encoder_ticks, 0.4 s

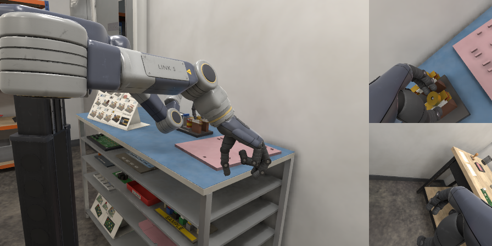R joints 65 98 -94 113 64 -60 58, 492 -241 175, 1 0 -100, 100 0 1, 49, tips 15 14 125, 24 79 126, 6 78 125, -10 40 66, -21 40 60. L joints 22 46 47 90 -13 -89 -35, 414 586 112, 1 0 -100, -78 -62 -1, 30, tips 16 -25 124, 24 -69 125, 7 -70 125, -9 -40 59, -21 -39 54. Torso joints 618. Base. Camera 366 -798 428, -2 97 -25, 100 3 4
2785,3158,977,3332,2777,1364,2704,49,15,14,125,24,79,126,6,78,125,-10,40,66,-21,40,60,2301,2566,2587,3072,1902,1038,1653,30,16,-25,124,24,-69,125,7,-70,125,-9,-40,59,-21,-39,54,618,0,0,2048

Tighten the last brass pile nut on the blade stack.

2785,3158,977,3333,2777,1364,2705,49,15,14,124,24,79,126,6,78,125,-10,40,66,-22,40,59,2163,2582,2570,3034,1485,1112,2264,34,16,-22,124,23,-71,125,7,-70,125,-10,-40,65,-21,-39,58,618,0,0,2048
